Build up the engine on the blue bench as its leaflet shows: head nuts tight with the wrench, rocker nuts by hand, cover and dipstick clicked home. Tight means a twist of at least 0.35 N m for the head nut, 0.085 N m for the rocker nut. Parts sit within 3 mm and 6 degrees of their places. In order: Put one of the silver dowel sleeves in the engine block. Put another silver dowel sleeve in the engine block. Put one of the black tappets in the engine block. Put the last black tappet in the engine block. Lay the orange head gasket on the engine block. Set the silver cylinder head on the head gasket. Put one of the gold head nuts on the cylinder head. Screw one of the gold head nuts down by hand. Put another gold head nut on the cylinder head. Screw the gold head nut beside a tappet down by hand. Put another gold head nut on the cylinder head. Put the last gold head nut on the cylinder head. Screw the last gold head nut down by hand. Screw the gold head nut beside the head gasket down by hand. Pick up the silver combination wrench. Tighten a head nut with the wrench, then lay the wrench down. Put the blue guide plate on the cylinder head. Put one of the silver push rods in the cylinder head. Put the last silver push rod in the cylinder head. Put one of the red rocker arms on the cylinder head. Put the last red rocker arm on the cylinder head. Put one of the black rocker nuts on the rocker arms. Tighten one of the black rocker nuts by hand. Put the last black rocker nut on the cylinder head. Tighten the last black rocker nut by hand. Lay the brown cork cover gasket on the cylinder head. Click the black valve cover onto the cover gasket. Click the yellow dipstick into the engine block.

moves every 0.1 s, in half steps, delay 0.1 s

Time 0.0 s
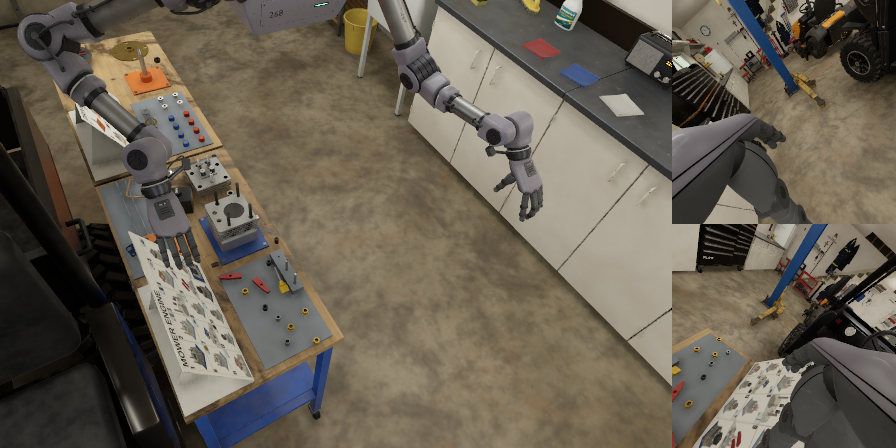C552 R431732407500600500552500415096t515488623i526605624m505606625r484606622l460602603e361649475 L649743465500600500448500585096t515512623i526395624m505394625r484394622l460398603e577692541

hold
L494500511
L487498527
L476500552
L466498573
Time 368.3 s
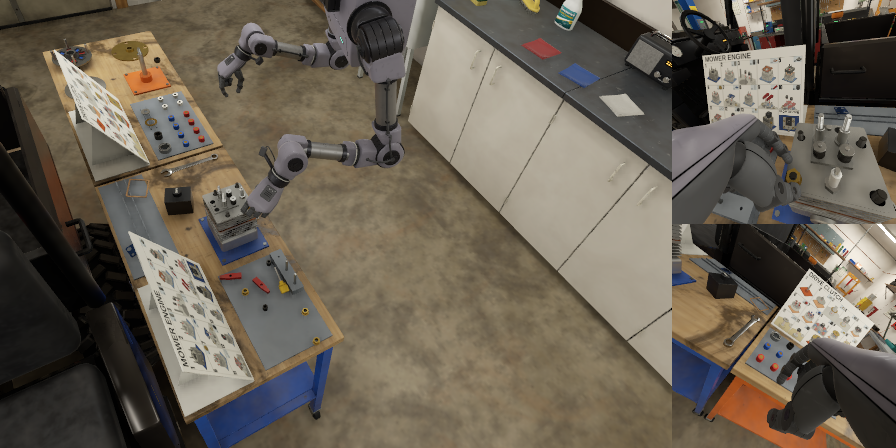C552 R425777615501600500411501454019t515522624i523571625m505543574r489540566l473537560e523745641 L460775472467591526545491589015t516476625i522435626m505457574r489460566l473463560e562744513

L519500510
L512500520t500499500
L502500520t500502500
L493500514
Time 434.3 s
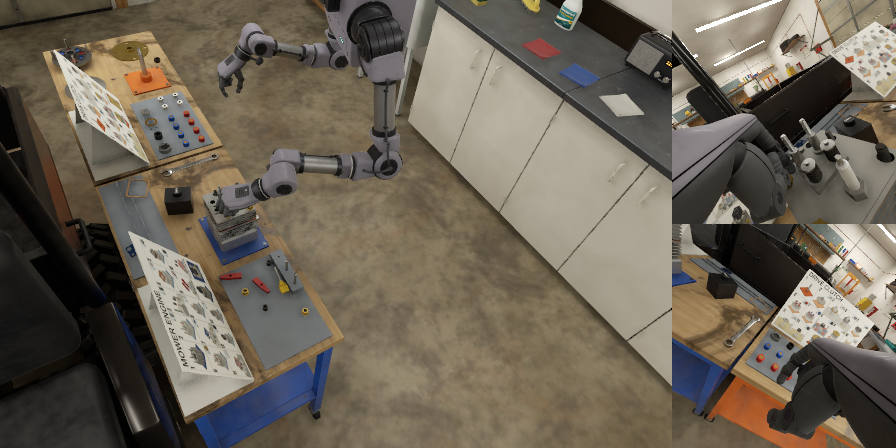C552 R425777615501600500411501454019t515522624i523571625m505543574r489540566l473537560e523745641 L444773468465594504592534519000t521456580i521451625m505456574r489460566l473463560e558742499

L502484491
L506488480i500499500
L508492472
L512502471
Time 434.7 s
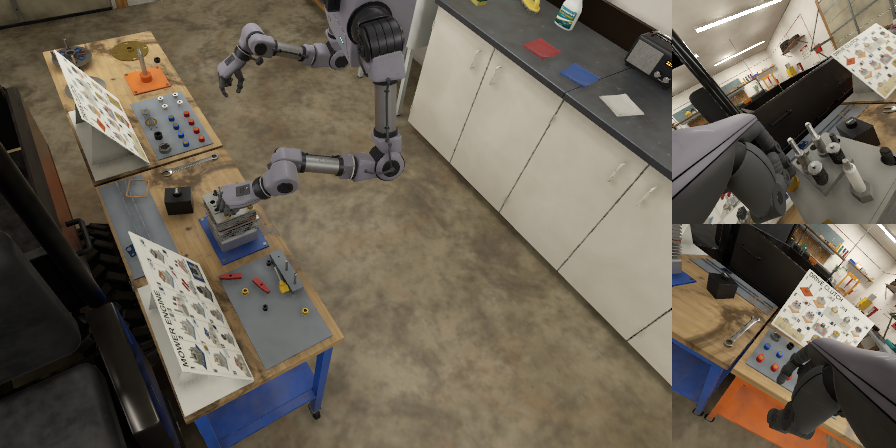C552 R425777615501600500411501454019t515522624i523571625m505543574r489540566l473537560e523745641 L444770466465594504592534519000t521456580i520454624m505456574r489460566l473463560e560741496

L515510474
L513516485
L509516492
L503512497
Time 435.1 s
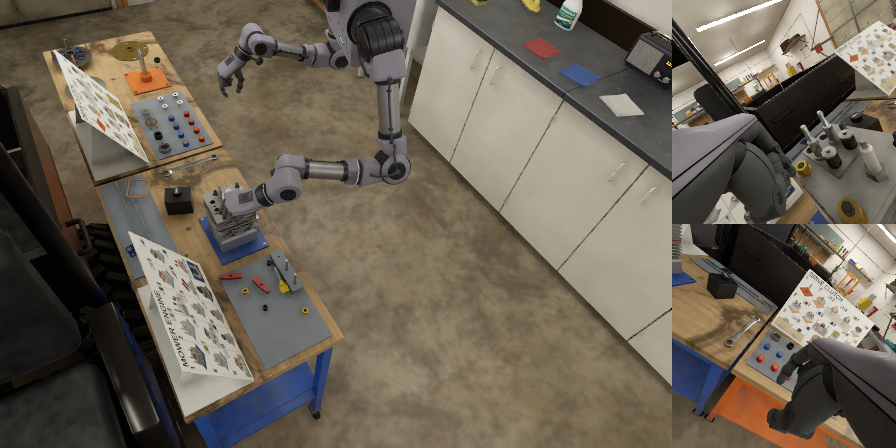C552 R425777615501600500411501454019t515522624i523571625m505543574r489540566l473537560e523745641 L447772461465594504592534519000t521456580i520455624m505456574r489460566l473463560e563738490

hold
hold
hold
L497500503
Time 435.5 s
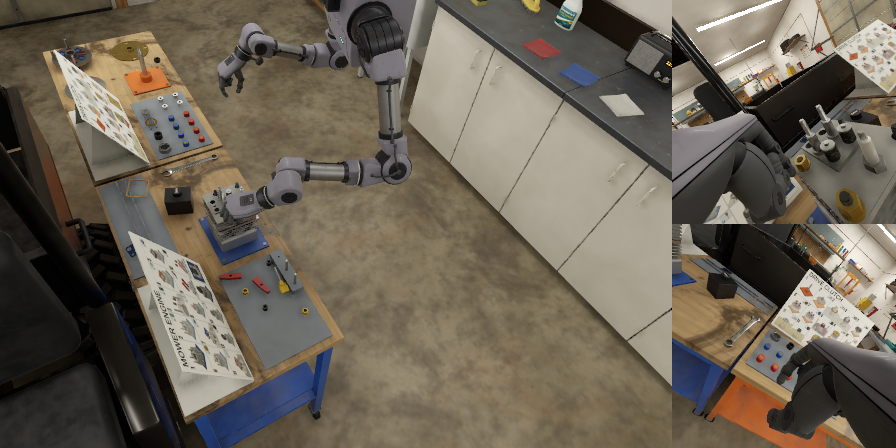C552 R425777615501600500411501454019t515522624i523571625m505543574r489540566l473537560e523745641 L448773461465594504592534519000t521456580i520455624m505456574r489460566l473463560e563738490

L495500505
L491500508
L491500506
L486502503i500498501
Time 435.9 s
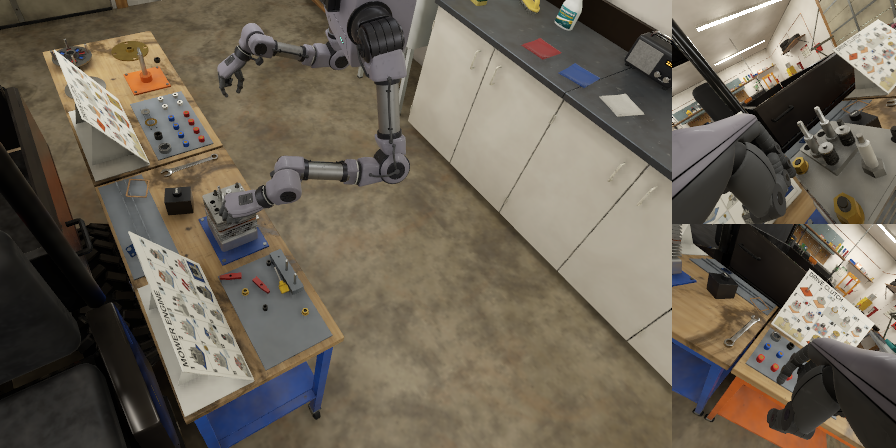C552 R426777614501600500411501454019t515522624i523571625m505543574r489540566l473537560e523745641 L447773461465594504592534519000t521456580i520456623m505456574r489460566l473463560e562739491

L482502502i500495502
L480500504
L479500509i501491504
L481500516i501493503
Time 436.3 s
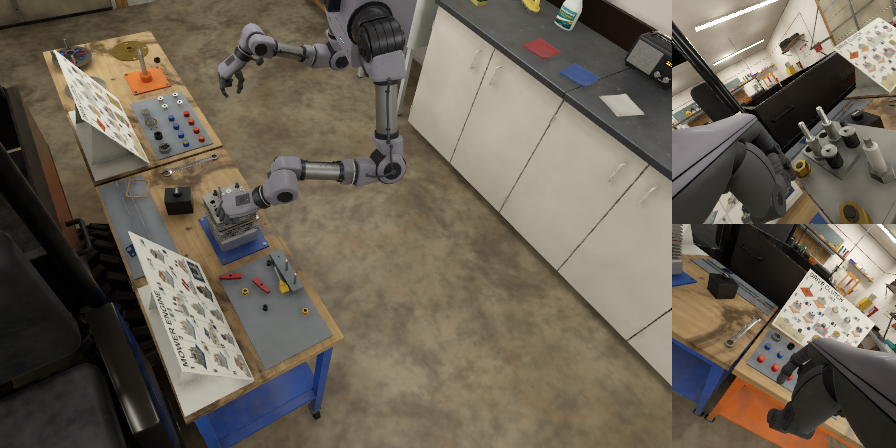C552 R426777614501600500411501454019t515522624i523571625m505543574r489540566l473537560e523745641 L444773461465594503592533519000t521456580i520459622m505456574r489460566l473463560e559740492

L482500522i501492503
L489500525i501494502
L498502521
L505500515i500498501
